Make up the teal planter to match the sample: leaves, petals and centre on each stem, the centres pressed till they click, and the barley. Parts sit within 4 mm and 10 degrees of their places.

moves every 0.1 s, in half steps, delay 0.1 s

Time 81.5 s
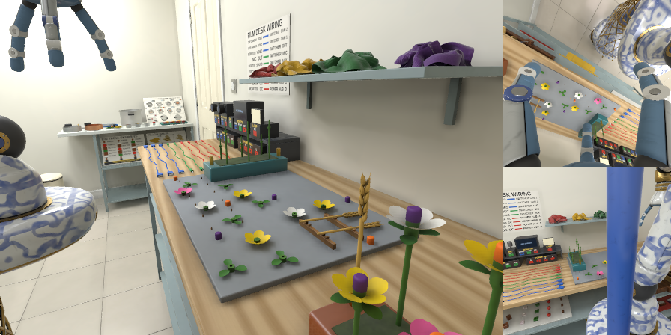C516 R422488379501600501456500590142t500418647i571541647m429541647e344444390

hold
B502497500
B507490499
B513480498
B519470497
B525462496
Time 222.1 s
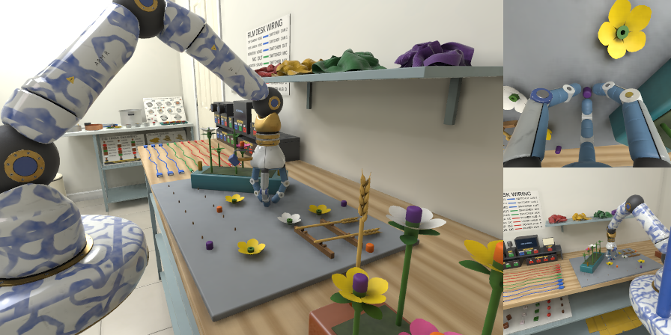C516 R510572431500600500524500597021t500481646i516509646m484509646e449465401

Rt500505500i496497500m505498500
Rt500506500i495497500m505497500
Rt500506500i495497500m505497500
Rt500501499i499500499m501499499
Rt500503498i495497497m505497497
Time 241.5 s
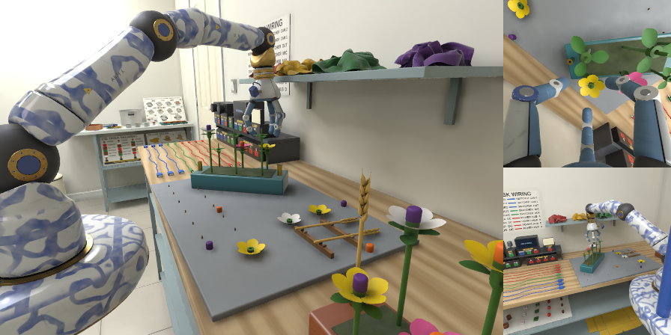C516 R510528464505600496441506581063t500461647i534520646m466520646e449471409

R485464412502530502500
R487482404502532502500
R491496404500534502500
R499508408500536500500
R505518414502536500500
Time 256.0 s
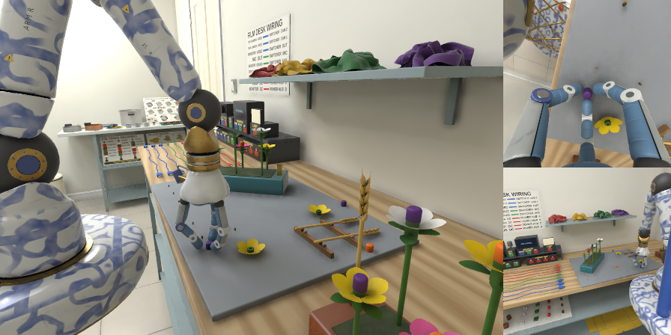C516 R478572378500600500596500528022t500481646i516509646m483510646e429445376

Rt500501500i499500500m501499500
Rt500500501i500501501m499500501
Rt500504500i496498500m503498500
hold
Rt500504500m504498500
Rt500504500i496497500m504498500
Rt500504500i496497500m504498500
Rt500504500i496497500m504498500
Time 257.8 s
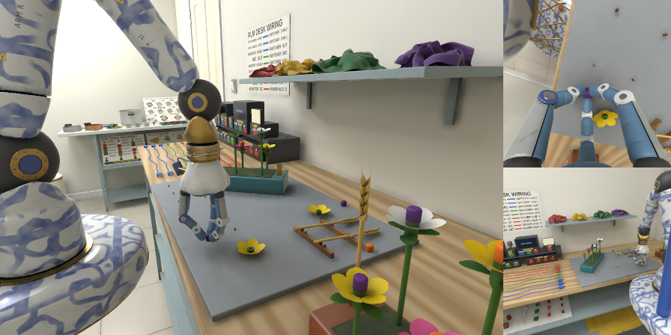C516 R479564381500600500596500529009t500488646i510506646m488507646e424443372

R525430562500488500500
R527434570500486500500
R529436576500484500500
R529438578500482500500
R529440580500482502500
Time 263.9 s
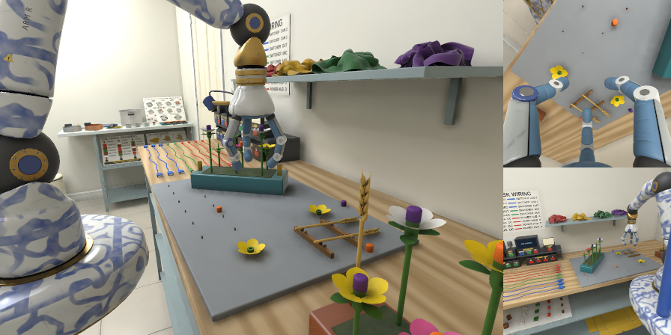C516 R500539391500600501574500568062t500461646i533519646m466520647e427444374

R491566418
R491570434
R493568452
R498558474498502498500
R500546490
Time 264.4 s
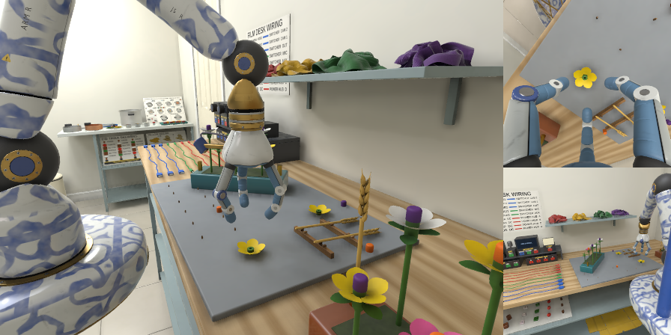C516 R498557373499600500575500566062t500461646i533519646m466520647e434446375

R498530498
R498518500500500500500
R500510500
hold
hold
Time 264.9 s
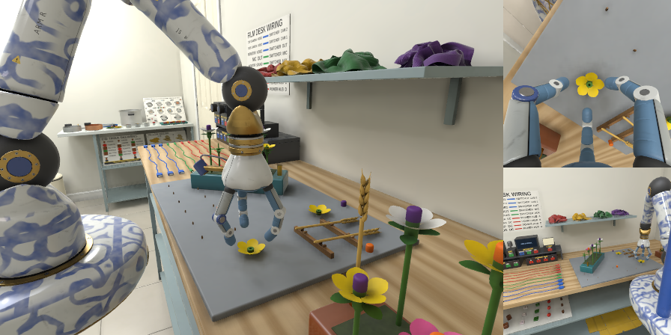C516 R498564372500600500575500566062t500461646i533519646m466520647e437448377

R500500500
hold
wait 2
R500512500
R500524500
R500524500
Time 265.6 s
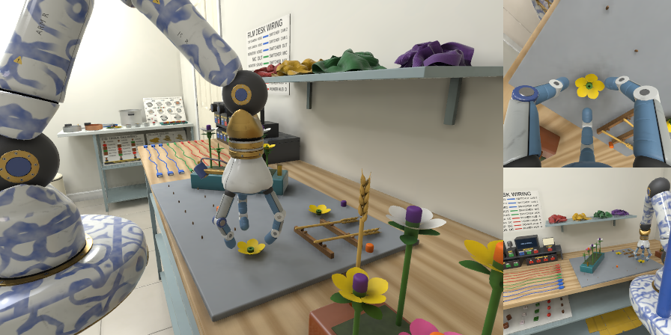C516 R498567372500600500575500566062t500461646i533519646m466520647e439449378

R500518500
R500512500
hold
hold
hold
R500500500t500505500i496498500m504497500
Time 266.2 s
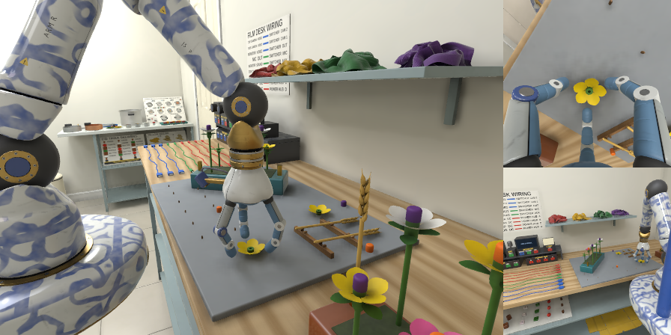C516 R498569372500600500575500566062t500461646i533519646m466520647e441450379

hold
Rt500505500m504497500
Rt500505500i496498500m504498500
Rt500505500m504498500
Rt500505500i497498500m504498500
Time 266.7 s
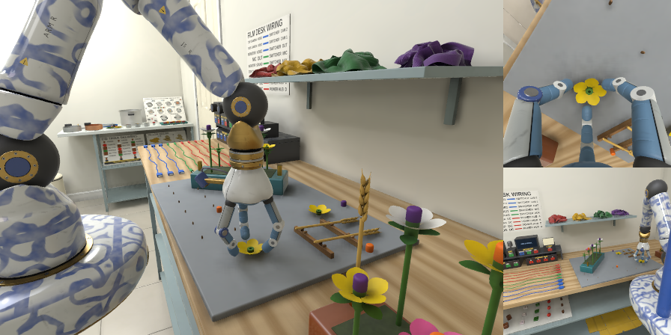C516 R498570372500600500575500566048t500469646i528516646m472516647e441450379

Rt500505500i497498500m504498500
Rt500505500i497498500m504498500
Rt500505500i497498500m504498500
Rt500505500i497498500m504498500
Rt500504500i497498500m504498500
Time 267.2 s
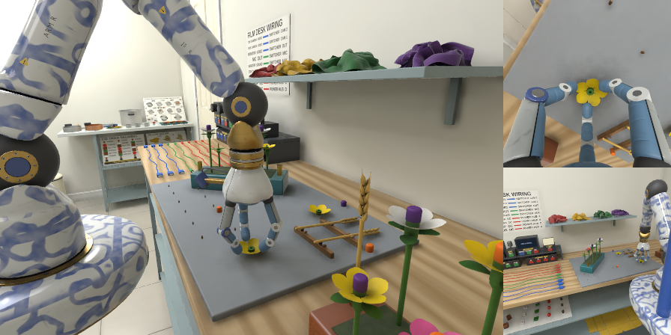C516 R498570372500600500575500566036t500476646i524514646m477513647e441450379

Rt500505500i497498500m504498500
Rt500504500i496498500m501500500
Rt500499500
Rt500502499i498499499m503498499
Rt500505498i494497497m507496497
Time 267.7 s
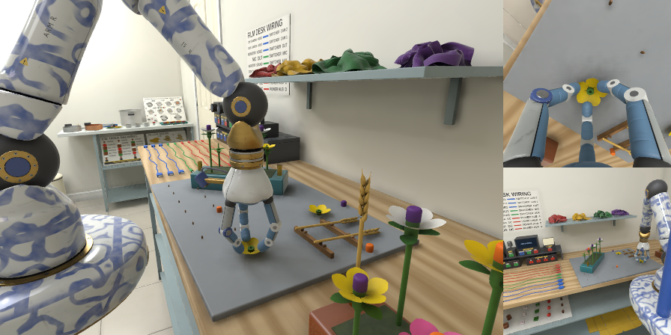C516 R498570372500600500575500566032t500479647i522512647m478513647e441450379

Rm508496497
hold
hold
hold
R500488502500498500500
R498470504
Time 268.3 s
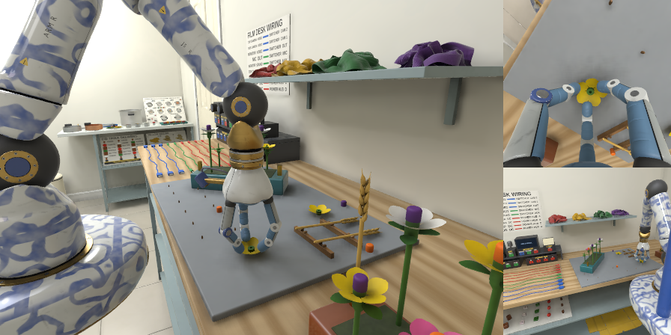C516 R498569373500600500575500566032t500480647i523513646m478513647e440449379

R494450520500492500500
R491438548500484500500
R485434570498478500500
R483436580498474500500
R481442584500470500500
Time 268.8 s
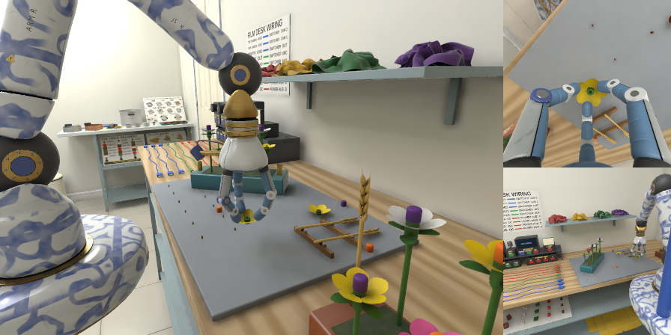C516 R495554384501600499565500576032t500480647i523513646m478513647e428445374

R481444586500466500500
R481446586498464500500
R481450586498464502500
R481454582498464502500
R483458580500462500500
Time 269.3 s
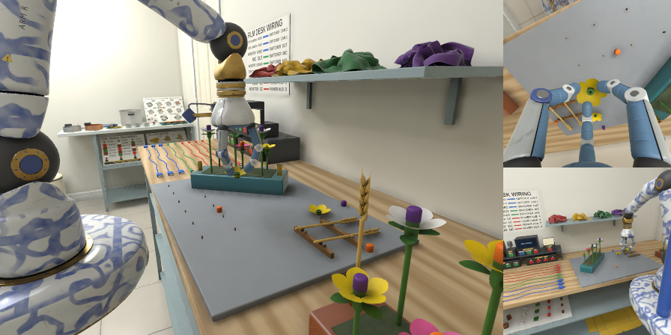C516 R490539408501600498538502593032t500480647i523512646m478513647e423444375

R483460578500462500500
R483460580498464502500e496506530
R483462580498464502500
R483464580498462500500
R483466578500464500500
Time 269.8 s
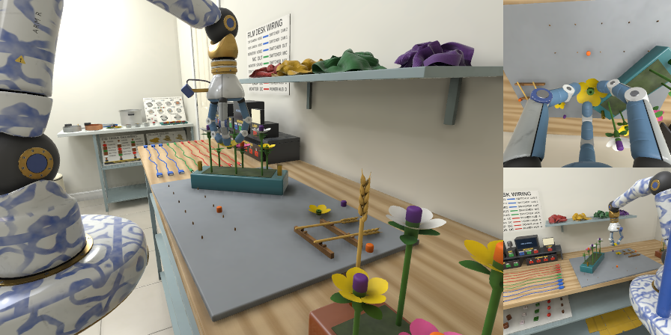C516 R484528430502600496503504600031t500480647i523512646m478513647e423445383

R481466582500464502500
R481468586498462502500
R479470590498462500500
R479474594498464500500
R477480598498466500500
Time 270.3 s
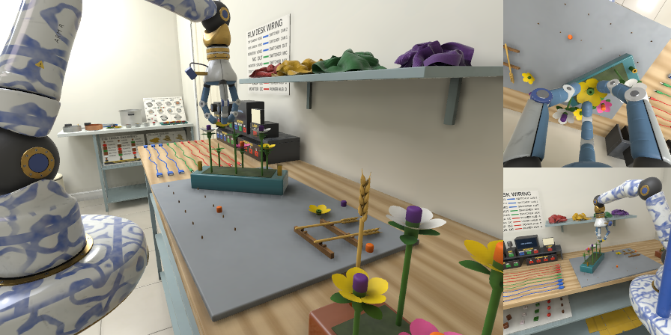C516 R479518453504600495467506594031t500480647i522512646m479512647e426451396

R477496600498468502500
R479516598500470502500e513552574
R483538580500474500500
R487558554500480500500
R494560526502488500500
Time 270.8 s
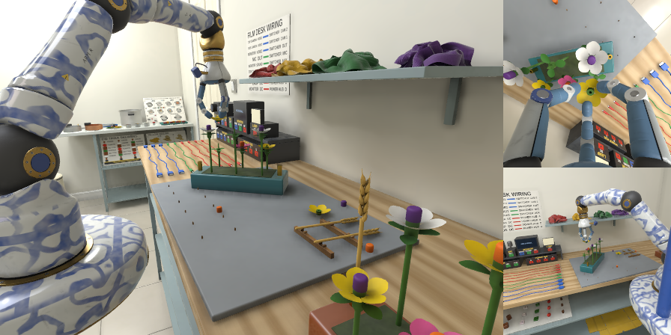C516 R473522478504600493442508581030t500480646i522512646m480512646e429463413

R500552508502494500500
R500536502
R500522500
R500514500
hold
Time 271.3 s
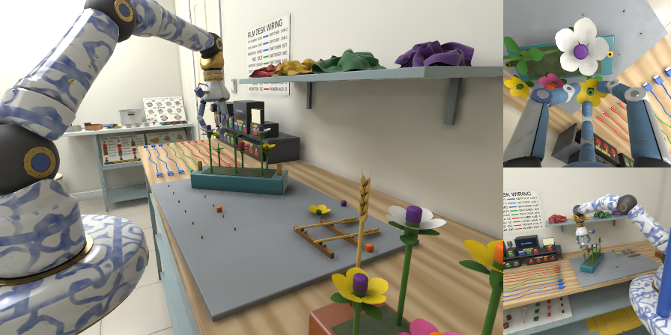C516 R472533480504600494439507579030t500480647i522512646m480512646e429464414

R500502498
hold
hold
hold
R502502500
R502506498498500500500
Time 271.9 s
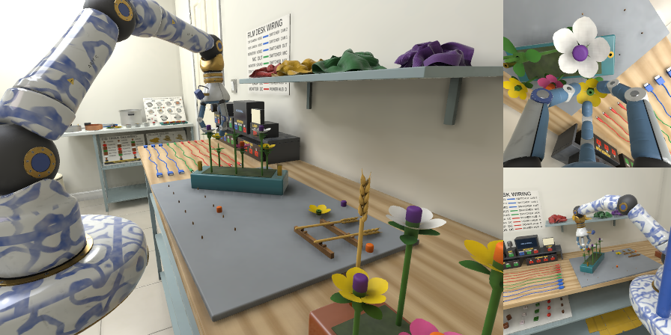C516 R472534480504600494439507579030t500480647i522512646m480512646e429464414

R500508494
R500510494498500498500
R500510496
R500510498
R500510500
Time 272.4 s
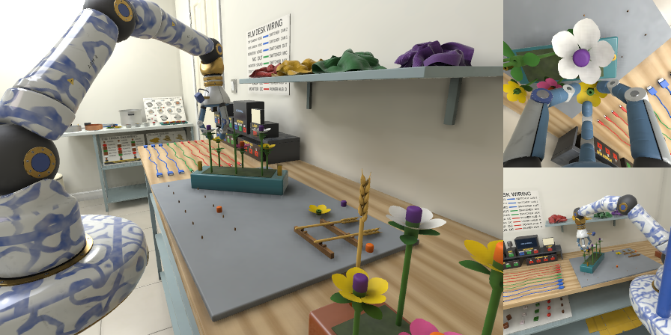C516 R473537479505600493439509579030t500480647i522512646m480512646e429464414

R500510500
R500512500
R500512498
R500510498
R500508498
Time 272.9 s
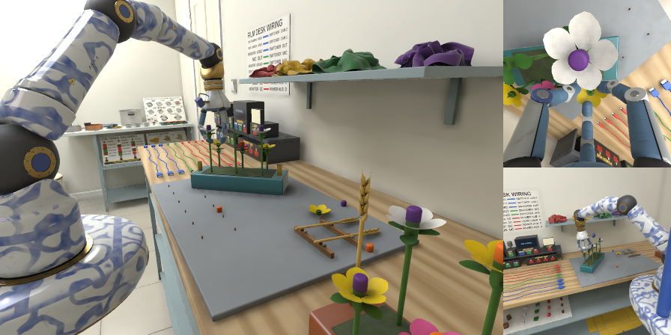C516 R473540479505600493439509579030t500480646i522513646m480512647e429465414

R500508500
hold
R500502500
hold
hold
hold
